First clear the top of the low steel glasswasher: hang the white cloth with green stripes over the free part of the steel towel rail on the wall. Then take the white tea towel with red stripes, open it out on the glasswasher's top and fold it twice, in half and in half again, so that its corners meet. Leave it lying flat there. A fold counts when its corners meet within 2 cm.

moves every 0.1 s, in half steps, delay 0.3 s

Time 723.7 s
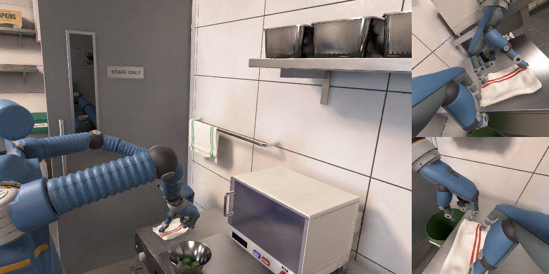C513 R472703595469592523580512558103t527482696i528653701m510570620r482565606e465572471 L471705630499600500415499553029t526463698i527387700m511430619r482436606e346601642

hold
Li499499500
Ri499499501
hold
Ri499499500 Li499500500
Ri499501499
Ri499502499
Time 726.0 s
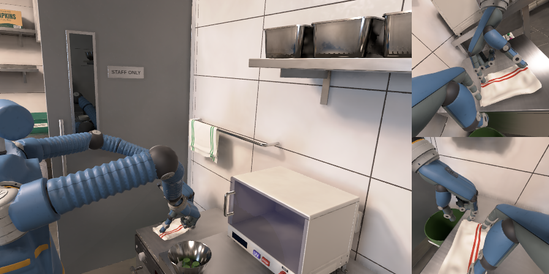C513 R473703595470592523580512558103t527482696i527653701m510570620r482565606e465572471 L472705630499600500415499553029t526463698i527387700m511430619r482436606e346601642

R506500499
R508502498
R508500498
R508500498
R508500498i500501500
R508500498i500502500
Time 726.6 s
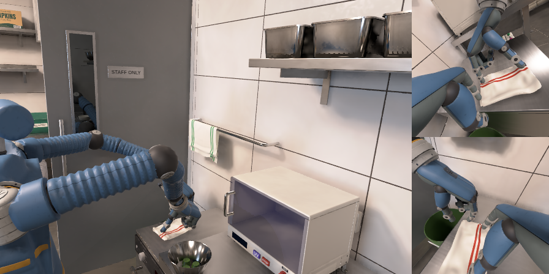C513 R474703596469592523580512558103t527482696i527653701m510570620r482565606e465572471 L472705630499600500415499553029t526463698i527387700m511430619r482436606e346601642

R506500499
Ri499502499
hold
Ri499503499
hold
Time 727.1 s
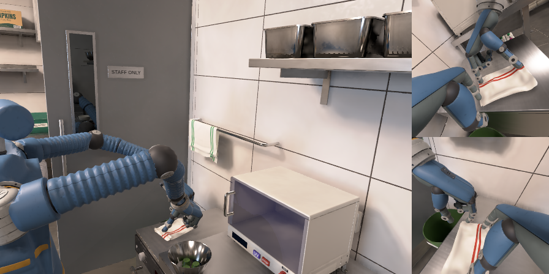C513 R476703597469592523580512558104t527482696i528654701m510570620r482565606e464572472 L472705630499600500415499553029t526463698i527387700m511430619r482436606e346601642

hold
Ri499500500
hold
R499494494
R497488495i498500500
R500476492 L496502499
R502468491i499502499 L496498499
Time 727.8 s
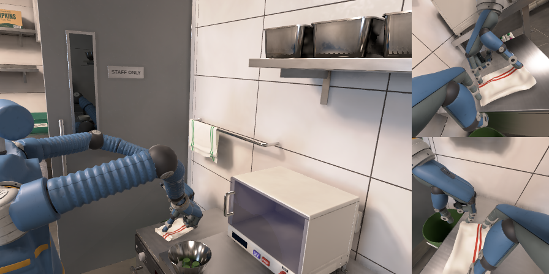C513 R476703597469592523580512558105t527482696i528656700m510570620r482565606e464572472 L472705630499600500415499553029t526463698i527387700m511430619r482436606e346601642

R514460489i501508498 L494490499
R526460487t500509502i501499500 L494480499t500504500i499497499
R542460484493498495500t500518502i501488501 L489462506t500510500i498489499
R551464482486494491500i500486500 L483446518i499490500
R562468482478492484500t500511500i500490500 L472430532
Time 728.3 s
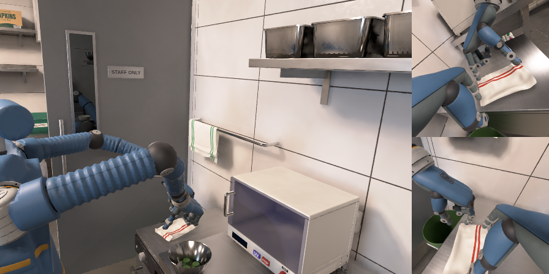C513 R478698596469592523581513558107t527483696i526661699m510570620r482565606e464567470 L471705631499600501415498553029t526463698i527387700m511430619r482436606e346600643

R566472481474490481500t499510499i499490499 L463422542
R560478482474490481500t500511500i500488500 L465426542
R546482485478492484500t500511500i500489500 L472440532
R527488491487496488500t500511500i500488500 L483466518
Rt500510500i500488500
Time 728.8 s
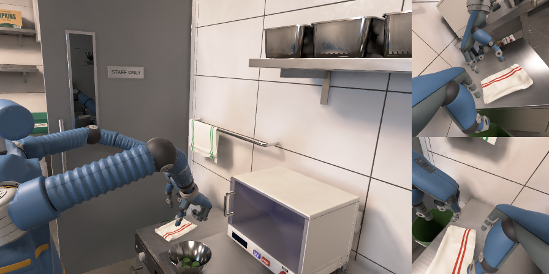C513 R491691591477597508579514560073t526506698i526640700m510570620r482565606e463565471 L466692637499600502415498553043t526473698i526377700m511430619r482436606e338591647

R501498496t500510500i500495500
Rt500499500 L499496496
Rt500505499i501492499m500500498r500500498
Rt500501500i500497500m501500500r500500501
Rt500505500m500500501r500500501
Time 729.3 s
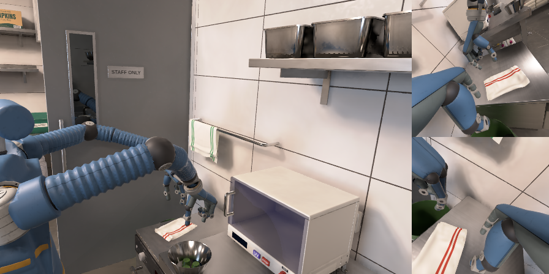C513 R497690589483599500578514561049t527522698i527625700m510570620r482565606e462565473 L463686640498600501415498553043t526473698i526377700m511430619r482436606e336589647

R500496498t500506500i500496500m500500501r501500500
R502496498t501515498i502486498m500500495r500500495
Rt500501500i500502500m500500501r499500500
Rm500500502r500500502
Rr500500503
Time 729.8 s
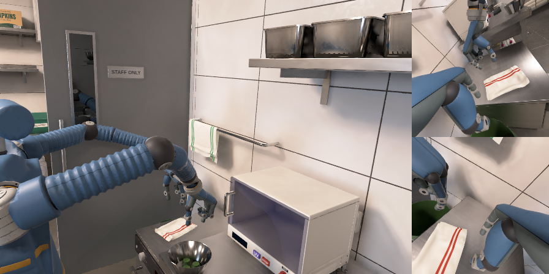C513 R497690589483599500578513561041t527528698i527619699m511570619r482565606e462565473 L463686640498600501415498553043t526473698i526377700m511430619r482436606e337589647

hold
hold
R490498490502492502500 L504498487498496502500e525522491
R482500481502484502500 L511502475497492505500e534516485
R469504469503474505500 L522506459494484511500e550508474
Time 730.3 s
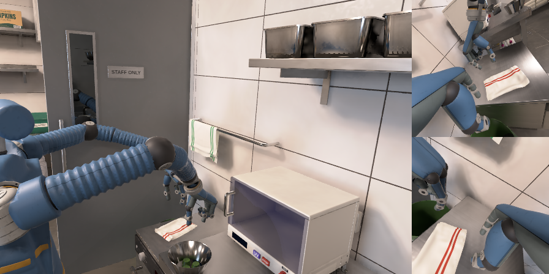C513 R497690589483599500578513561043t527527698i527623700m511570620r482565607e462565473 L463686640498600501415498553043t526473698i526377700m511430619r482436606e337589647

R462504463504466507500 L532508447494480513500e565504467
R457506460506460509500 L537508442493476516500
R455506458506458509500 L537510440493476516500
R455508458506460509500 L533512442493474514500
R455506460504462509500 L533512442493476514500
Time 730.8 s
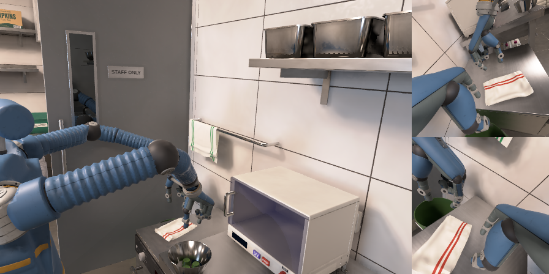C513 R489691583480598498561514578043t527527698i527623700m511570620r482565607e467567463 L469689630488599494409492541043t526473698i526377700m511430619r482436606e345589643

R459510467504468507500 L530512447494480509500
R467514478504476507500 L527514452495486507500
R473522489501486506500 L521522461
R480526500 L518526468
R483528505 L517528472
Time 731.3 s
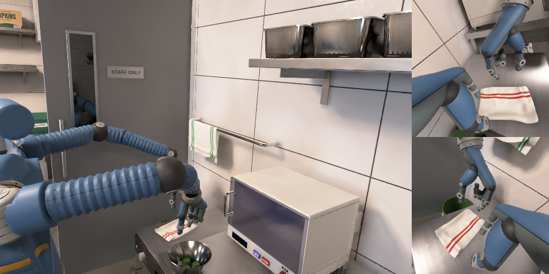C513 R481693576477597496539513591043t527527698i527623700m511570620r482565607e473576450 L475692619480597486405484527043t526473698i526377700m511430619r482436606e356588635

R483526507 L515526475
R487522505 L512522477
R490516502 L509516482
R494506501 L504506489
R496500499
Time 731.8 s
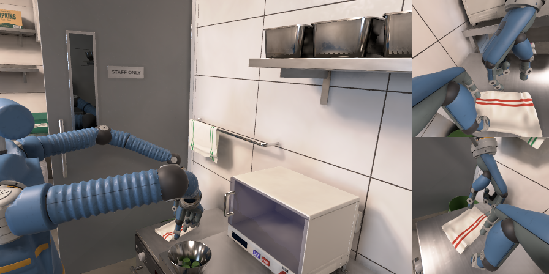C513 R477700577475597495536514592043t527527698i527623700m511570620r482565607e474581452 L480699613480597486405484526043t526473698i526377700m511430619r482436606e362591631

hold
hold
hold
R498500498 L498500498
R498502500 L498504498
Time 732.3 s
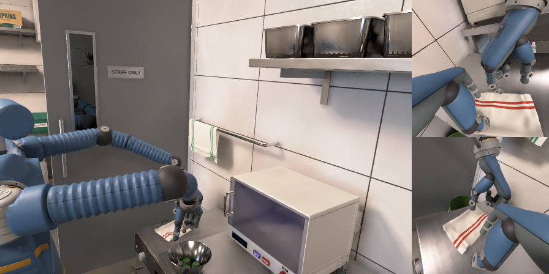C513 R477701577475597495537514592043t527527698i527623700m511570620r482565607e474582452 L481700612480597486405484526043t526473698i526377700m511430619r482436606e362591630

R496504501 L498508498
R496506501 L495510497
R496506501 L495508497500498500500
R496504499500502498500 L496506499
R498500498
R498498498 L498498498502500500500
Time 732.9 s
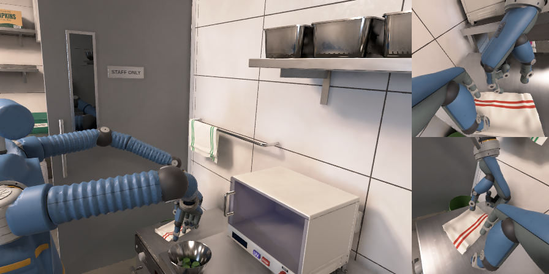C513 R477703577475597495536514592043t527527698i527623700m511570620r482565607e474583453 L480702612480597486405484526043t526473698i526377700m511430619r482436606e362593630

hold
hold
hold
hold
hold
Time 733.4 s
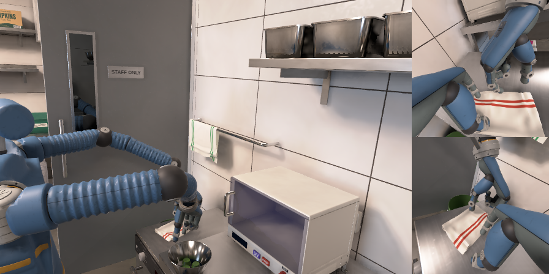C513 R477703578476597495537514592043t527527698i527623700m511570620r482565607e474582454 L480703612480597486405484525043t526473698i526377700m511430619r482436606e363593630

R496496501
hold
hold
Li500501500
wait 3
R497498496 L498498498
R497500496 L498500498
R498502498 L498502498
R498502498
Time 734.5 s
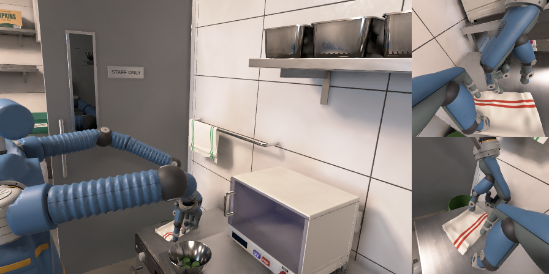C513 R476703578476597495537514592043t527527698i527623700m511570620r482565607e473582454 L480703612480597486405484525043t526473698i526377700m511430619r482436606e363593630

R498502498 L498502498i500499500
L498500498i500499500
Ri499500500
hold
hold
hold
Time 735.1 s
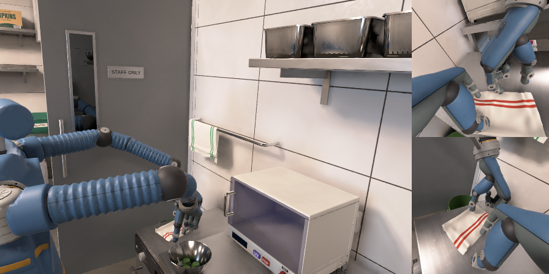C513 R476704578476597495537514592043t527527698i526622699m511570620r482565607e474583454 L481703612481597486404485525043t526473698i527378700m511430619r482436606e363593630

Li500498501
R498502498i500501500
hold
R498504498
Ri499502501 Li499498500
R497502496
Ri499503501
hold
hold
R497504496i500503500
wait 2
R497504496i499504500 Li499497499
L498500500
L498498502
L501498504
L501498506
L504500507i500499501
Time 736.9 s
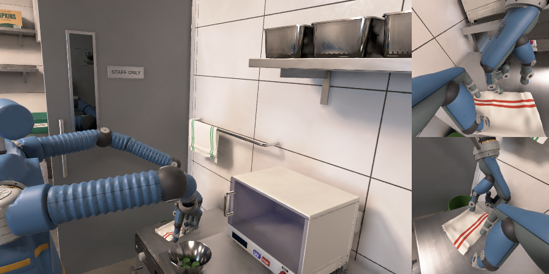C513 R477704578476597496537513592043t527527698i526623700m511570620r482565607e474583454 L481703612481597486405485526044t526473698i526377699m511430619r482436606e363593630

L504500507
L504500507i500500501
L502500508
L499500506
Ri500501500
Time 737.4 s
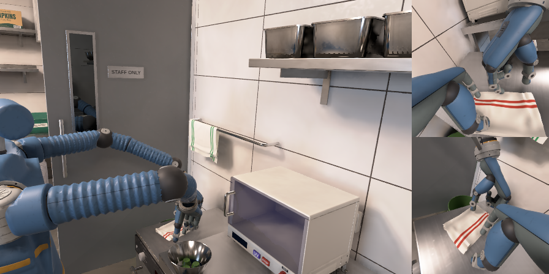C513 R477704578476597496537513592044t527527698i526624700m511570620r482565607e474583454 L482703613481597486405485526043t526473698i527377700m511430619r482436606e364595629

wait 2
Ri500500499 Li499498500
hold
Ri500499500 L498500502
L499500506
Ri500498501 L502500508
R497504495 L502500508i498498499
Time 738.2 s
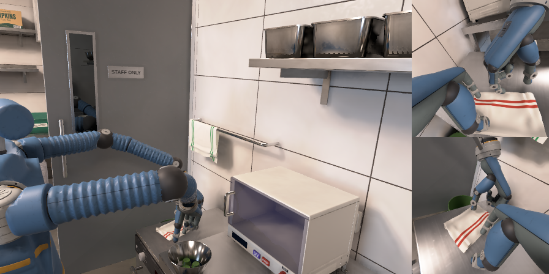C513 R477704578476597496537513592044t527527698i526625699m511570620r482565607e474583454 L482703614481597486405485526043t526473698i527377700m511430619r482436606e364595629

L504500507
Ri500498500 L501500506
R495506495 L501500506
hold
Ri500497500 Li499498501
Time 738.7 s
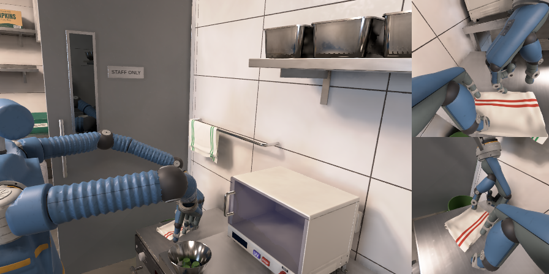C513 R477704578476597496537513592044t527527698i526624700m511570620r482565607e474583454 L483703616481597486405485526043t526473698i526378699m511430619r482436606e365596628

hold
Li499497501
L498496498500500500500
hold
L498498498i500497500
L496496501502498502500
L496494501
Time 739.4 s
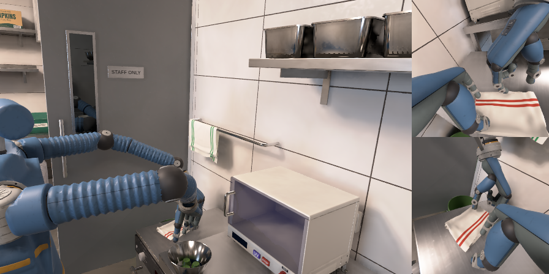C513 R477704578477597496538512592044t527527698i526623700m511570620r482565607e474583454 L484703616481597486405485526043t526473698i526377700m511430619r482436606e365597628

L498490498
L498486498
L497484496
L498482498i500501500
L498484498i500502500
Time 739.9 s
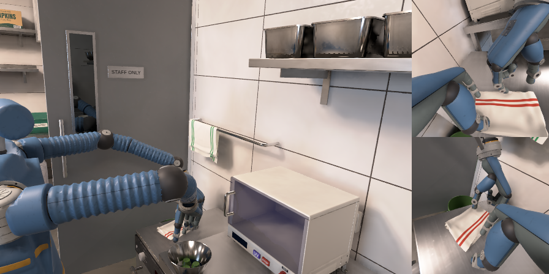C513 R477704578477597496538512592043t527527698i526622700m511570620r482565607e474583454 L484703616481597486405484525044t526473698i526375700m511430619r482436606e365596628

R497504495 L498486498
L498488498
hold
Ri500500501 L498492498
hold
